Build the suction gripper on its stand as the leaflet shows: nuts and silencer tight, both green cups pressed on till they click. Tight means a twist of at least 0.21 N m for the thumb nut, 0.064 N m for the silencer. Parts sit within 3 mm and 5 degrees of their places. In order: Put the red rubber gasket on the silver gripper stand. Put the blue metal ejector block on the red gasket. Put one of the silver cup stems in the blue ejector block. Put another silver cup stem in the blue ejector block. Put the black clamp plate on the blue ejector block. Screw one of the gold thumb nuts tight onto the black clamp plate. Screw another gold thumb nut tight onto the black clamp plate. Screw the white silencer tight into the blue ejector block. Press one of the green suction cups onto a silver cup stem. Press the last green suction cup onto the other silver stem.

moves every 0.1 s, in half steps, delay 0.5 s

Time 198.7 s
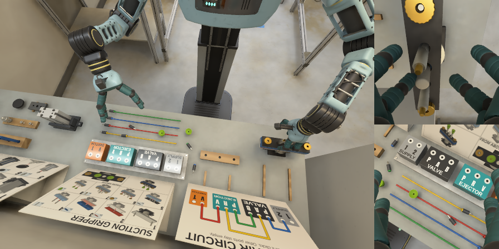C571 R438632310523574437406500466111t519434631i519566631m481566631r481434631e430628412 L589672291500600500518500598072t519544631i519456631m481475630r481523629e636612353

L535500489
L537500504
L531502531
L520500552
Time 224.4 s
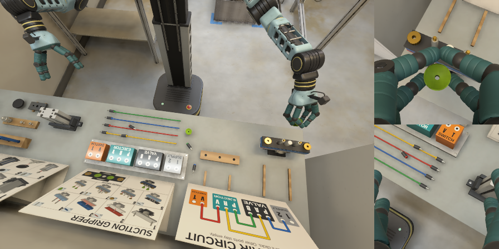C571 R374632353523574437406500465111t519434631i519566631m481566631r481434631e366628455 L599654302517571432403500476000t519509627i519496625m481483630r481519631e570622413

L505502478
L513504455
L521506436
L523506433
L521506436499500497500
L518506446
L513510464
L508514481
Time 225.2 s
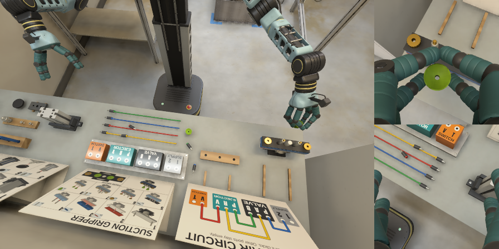C571 R374632353523574437406500465111t519434631i519566631m481566631r481434631e366628455 L601655296517571432403499476000t519509627i519496625m481483630r481519631e569621406

L502514492
L501514498
L499512502
L499512502
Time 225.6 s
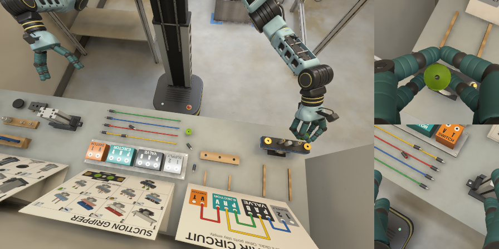C571 R375632353523574437406500465111t519434631i519566631m481566631r481434631e366628455 L604656286517571432403500476000t519509627i519496625m481483630r481519631e567617395

L498514504t500497500i500504499m500518493r500482493
L499518502i500503500m500517494r500483494
Lt500497500
L500518500t500507503i500488505m500501500r500499501
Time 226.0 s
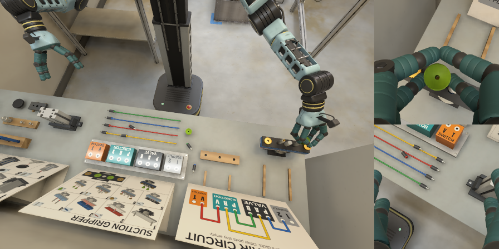C571 R375632353523574437406500465111t519434631i519566631m481566631r481434631e366628455 L605659284517571431403501476000t519509627i519497625m481485630r481517630e566617393

Lm500498501r500501502
hold
hold
hold
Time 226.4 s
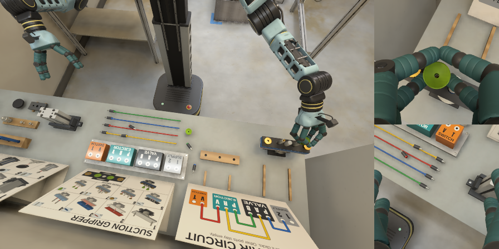C571 R374632354523574437406500465111t519434631i519566631m481566631r481434631e366628455 L604660285517571431403501476000t519509628i519496626m481486630r481514630e566617393

Lr500501500
hold
hold
L499498502
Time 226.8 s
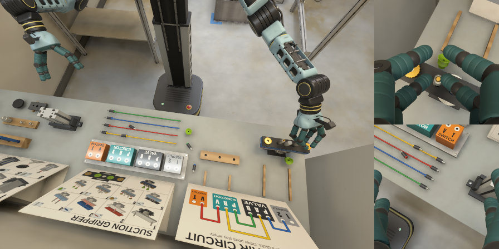C571 R375632353523574437406500465111t519434631i519566631m481566631r481434631e366628455 L605662284517571432403500476013t519515631i519486630m481486631r481514631e566617393

hold
hold
hold
hold
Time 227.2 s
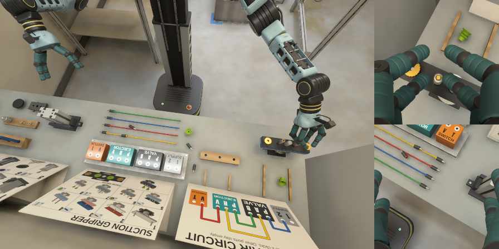C571 R375632353523574437406500465111t519434631i519566631m481566631r481434631e366628455 L605662284517571431403501476015t519516631i519485631m481485631r481515631e566617393

hold
hold
hold
hold
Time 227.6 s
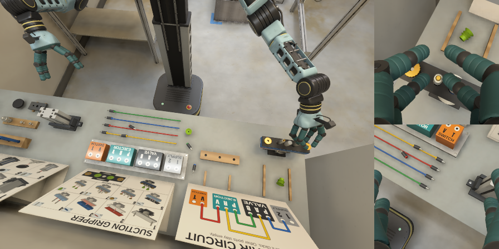C571 R374632353523574437406500465111t519434631i519566631m481566631r481434631e366628455 L605662285517571431403500476015t519516631i519485631m481485631r481515631e566617393

L499494502
L499492502
hold
hold
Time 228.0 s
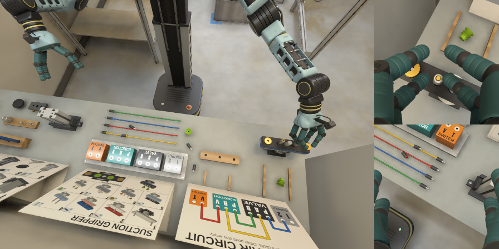C571 R374632353523574437406500465111t519434631i519566631m481566631r481434631e366628455 L605662284517571431403500476015t519516631i519485631m481485631r481515631e566617393

hold
L495468504t500506500i500493500m500493500r500507500
L486444509t500510500i500489500m500489500r500511500
L459440521
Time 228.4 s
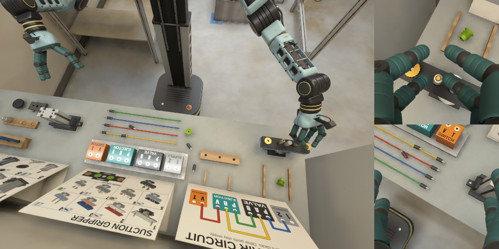C571 R374632353523574437406500465111t519434631i519566631m481566631r481434631e366628455 L605661284517571431403500476015t519516631i519485631m481485631r481515631e566617393

L432460538m500494500
L404480551e498534567
L390494557e492538570
L381500561
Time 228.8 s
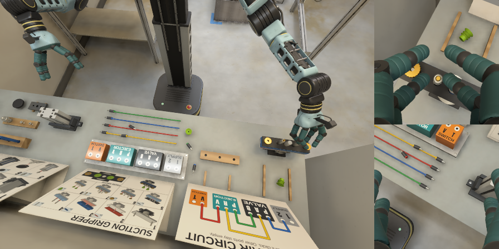C571 R375632353523574437406500465111t519434631i519566631m481566631r481434631e366628455 L604659284517571431403501476020t519518631i519482631m481482631r481518631e567617394

L380502562
L380500562
L382500563
L382500563e468530551
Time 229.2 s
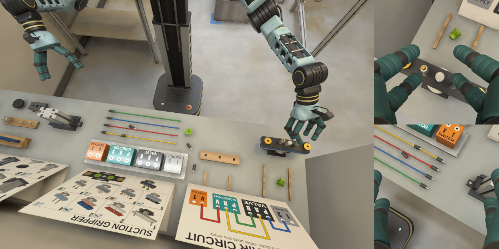C571 R374632353523574437406500465111t519434631i519566631m481566631r481434631e366628455 L591652292518570431403501476035t519526631i519474631m481474631r481526631e567622404

L382502563e465526547
L382502563e465524545
L383502562e460522540
L398500554
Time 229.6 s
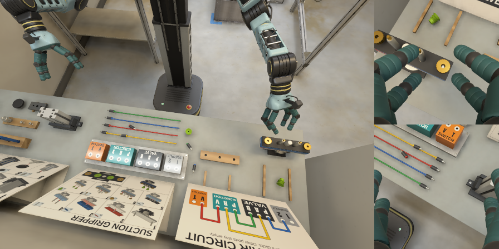C571 R374632353523574437406500465111t519434631i519566631m481566631r481434631e366628455 L574652301518570431403501476036t519526631i519474631m481474631r481526631e562629415

L421500541
L454500527
hold
L493500505
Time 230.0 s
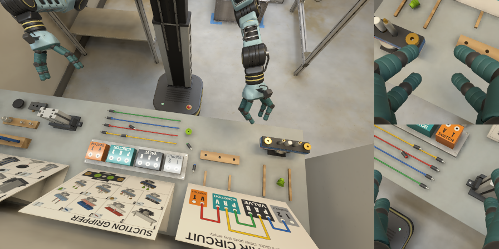C571 R374632353523574437406500465111t519434631i519566631m481566631r481434631e366628455 L552652312518570431403501475036t519526631i519474631m481474631r481526631e556633423

hold
hold
hold
B500502499
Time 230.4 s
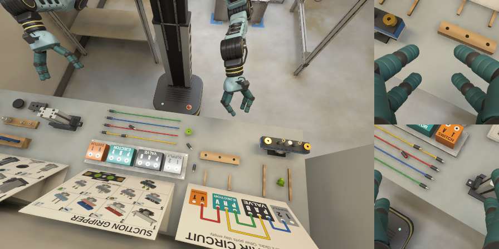C571 R374632353523574437406500465111t519434631i519566631m481566631r481434631e367628455 L542652317518570431403501475036t519526631i519474631m481474631r481526631e552635426

B500509494
L504500502 B499518488
B499528481
B499537476
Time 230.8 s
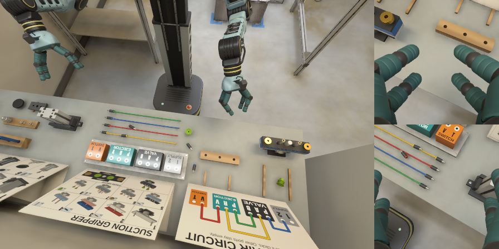C571 R374632353523574437406500465111t519434631i519566631m481566631r481434631e367628455 L541652318518571431403501475036t519526631i519474631m481474631r481526631e552635426

B499546471
B499552466
B499558462
B500562459
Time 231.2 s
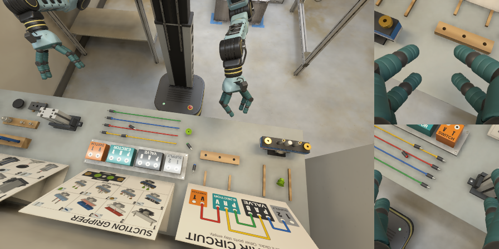C571 R377632356522574436405500468111t519434631i519566631m481566631r481434631e374628457 L543652314516570431402501479036t519526631i519474631m481474631r481526631e558635422

B500565457
B500567456
B499568456
B499566457
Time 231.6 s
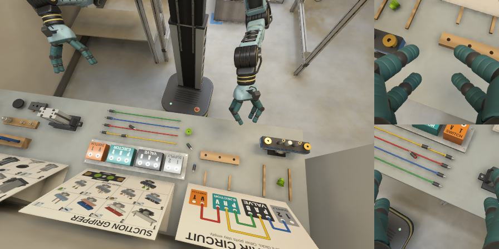C571 R390632361515574434403500478111t519434631i519566631m481566631r481434631e396628463 L551652304509570430401501488036t519526631i519474631m481474631r481526631e576635410

B500562459
B500558462
B499553465
B499546470
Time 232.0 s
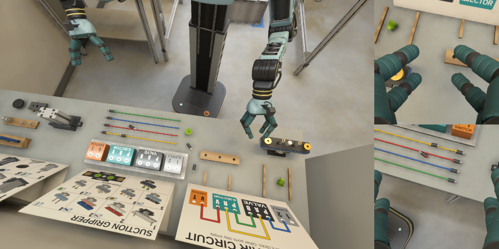C571 R407632366507574433400500490111t519434631i519566631m481566631r481434631e426628466 L559652289500571429400501501036t519526631i519474631m481474631r481526631e598635391

B499537475
B499528481
B499519487
B500510494
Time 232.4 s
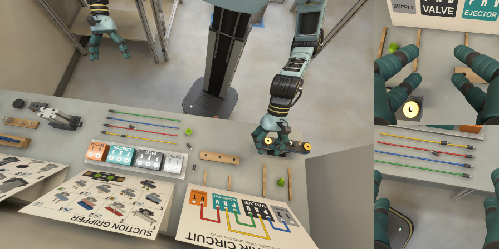C571 R423632369499574433400500502111t519434631i519566631m481566631r481434631e452628467 L565652275491571430401500513036t519526631i519474631m481474631r481526631e614635372

hold
hold
hold
hold
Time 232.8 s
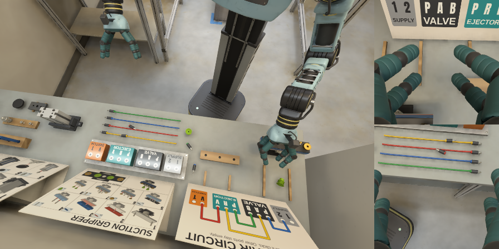C571 R431632370495574433400500508111t519434631i519566631m481566631r481434631e466628466 L568652267487571430402500518036t519526631i519474631m481474631r481526631e622635361

hold
hold
hold
hold
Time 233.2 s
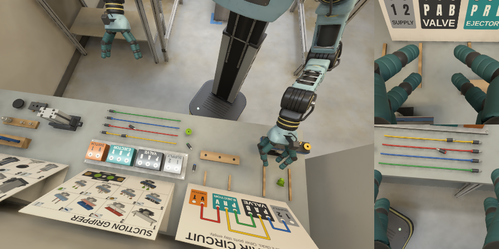C571 R431632370495574433400500508111t519434631i519566631m481566631r481434631e467628465 L567652267487571430402501519036t519526631i519474631m481474631r481526631e623635361

L515516490508506498500
L530538478518512496500
L550566459533522493500
L565586447542528489500
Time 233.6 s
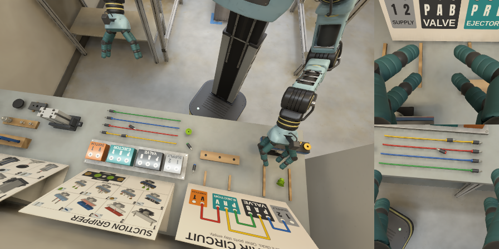C571 R431632370495574433400500508111t519434631i519566631m481566631r481434631e467628465 L567652267487571430402500519036t519526631i519474631m481474631r481526631e623635361

L573596440547532484500
L576598439548534483500
L576598439547534480500
L573594440545532479500
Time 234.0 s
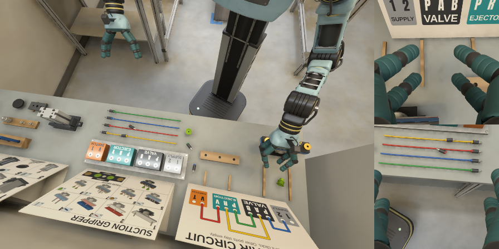C571 R431632370495574433400500508111t519434631i519566631m481566631r481434631e467628465 L572660263484579441404501527036t519526631i519474631m481474631r481526631e625634357

L563578450538526480500
L549558463527520483500
L531532480516512488500
hold
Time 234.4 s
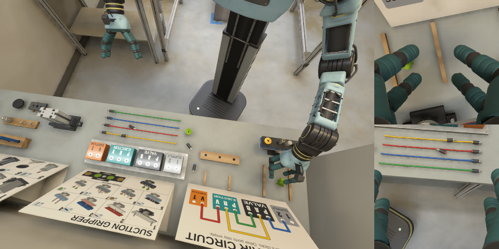C571 R431632370495574433400500508111t519434631i519566631m481566631r481434631e467628465 L582676254484592465410501544036t519526631i519474631m481474631r481526631e625627342

L504502500
hold
hold
hold
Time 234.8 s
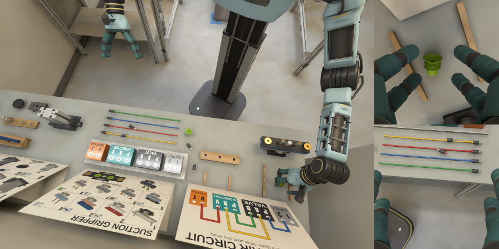C571 R431632370495574433400500508111t519434631i519566631m481566631r481434631e467628466 L591688247489598485417500555036t519526631i519474631m481474631r481526631e618622329

L497514501
L494528499
L494538499
L496536500
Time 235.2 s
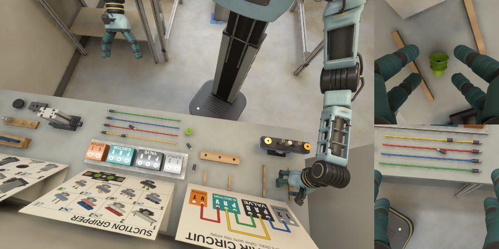C571 R431632370495574433400500508111t519434631i519566631m481566631r481434631e467628466 L592688247491599485417500556036t519526631i519474631m481474631r481526631e617622328

L499532502499500502500
L502526501
L501518503
hold
L501502503
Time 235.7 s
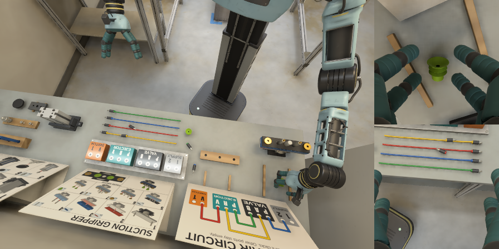C571 R431632370495574433400500508111t519434631i519566631m481566631r481434631e467628466 L590693246491599486417500556036t519526631i519474631m481474631r481526631e614622327

hold
hold
hold
Lt500489500i500511500m500511500r500488500
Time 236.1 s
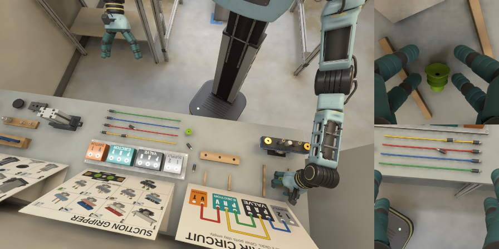C571 R431632370495574433400500508111t519434631i519566631m481566631r481434631e467628466 L590697246490598485417500556036t519526631i519474631m481474631r481526631e612622326

hold
Lt500499500i500502500m500503499r500497499
Lt500496498i500509497m500509497r500491496
Lt500492496i500515494m500517493r500483493
Lt500486494i500521491m500523490r500477490
Lt500490496i500516493m500522491
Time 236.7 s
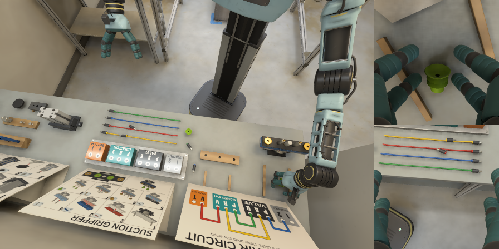C571 R431632370495574433400500508111t519434631i519566631m481566631r481434631e467628466 L591697246490598485417500556022t519518631i519480631m481480631r481519632e613622326

Li500508496
hold
Lt500497499i500504498
hold
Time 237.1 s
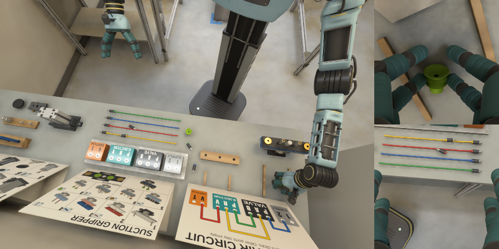C571 R431632370495574433400500508111t519434631i519566631m481566631r481434631e467628466 L591697246490598485417500556001t519510627i519493626m481482630r481518630e613622326

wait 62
L499486502
L499474502
L499458502
L501450503
L501450503
L501456503
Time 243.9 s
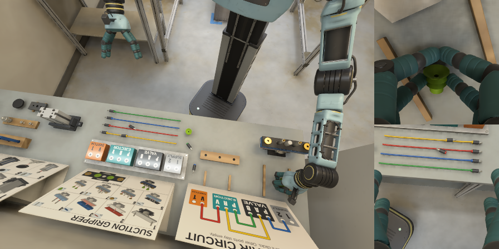C571 R431632370495574433400500508111t519434631i519566631m481566631r481434631e467628466 L590696246490598485417500556000t519509627i519496625m481482630r481518630e613622327

L501472503
hold
hold
hold
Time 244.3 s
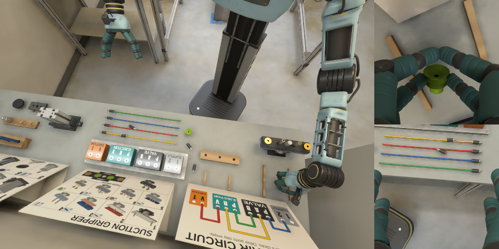C571 R431632370495574433400500508111t519434631i519566631m481566631r481434631e467628466 L590689246490598485417500556000t519509627i519496625m481482630r481518630e616622327

hold
hold
hold
hold
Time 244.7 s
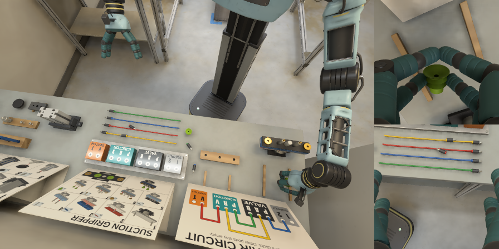C571 R431632370495574433400500508111t519434631i519566631m481566631r481434631e467628466 L591686246490598485417500556000t519509627i519496625m481482630r481518630e617622328

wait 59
L504482514489502508500
L508464527475502516500e570510560
L516442547459506530500e602516605
L519426562447508540500
L523418571439510546500
L526416578435508549500
L529422581435508549500
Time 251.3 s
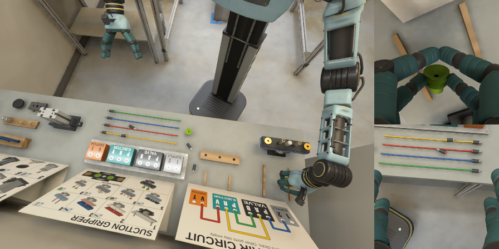C571 R431632370495574433400500508111t519434631i519566631m481566631r481434631e467628466 L591684247487597480417500556000t519509627i519496625m481482630r481518630e622623332

L534428584435506549500
L539434587437506550500e481502665
L545438590436504552500e443514649
L546450591436504552500e403530625
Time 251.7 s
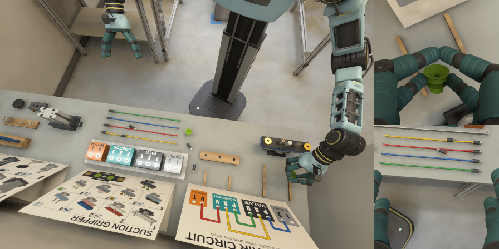C571 R431632370495574433400500508111t519434631i519566631m481566631r481434631e467628466 L594671258463580452420499560000t519509627i519496625m481482630r481518630e637625357

L544462592436504552500
L535476578444504545500
L526486562456502535500
L515494535472502522500
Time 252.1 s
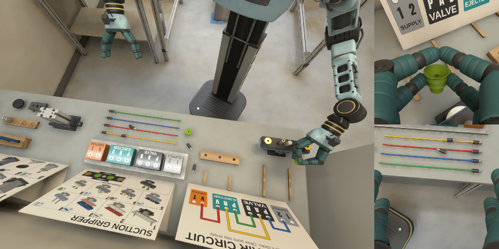C571 R431632370495574433400500508111t519434631i519566631m481566631r481434631e467628465 L599659272442545432423499564000t519509627i519496625m481482630r481518630e636626385

hold
L503500506
hold
hold
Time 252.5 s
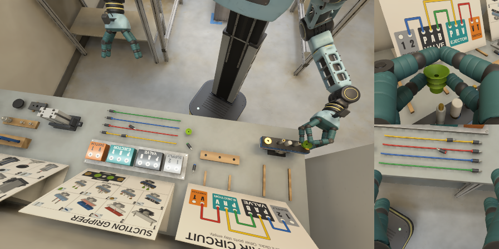C571 R431632370495574433400500508111t519434631i519566631m481566631r481434631e467628465 L605653286434504425425501566000t519509627i519496625m481482630r481518630e619632397

hold
hold
hold
hold
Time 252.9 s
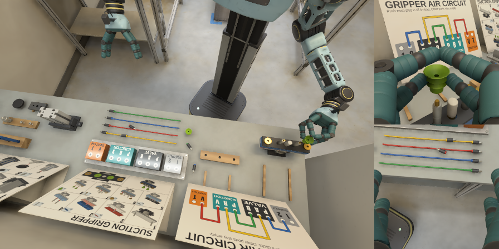C571 R431632370495574433400500508111t519434631i519566631m481566631r481434631e467628465 L605653288434499425425501566000t519509627i519496625m481482630r481518630e617633397

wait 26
L500510500
L500520500
L500526500
L503526499
L503520499
L502514501
L500510500
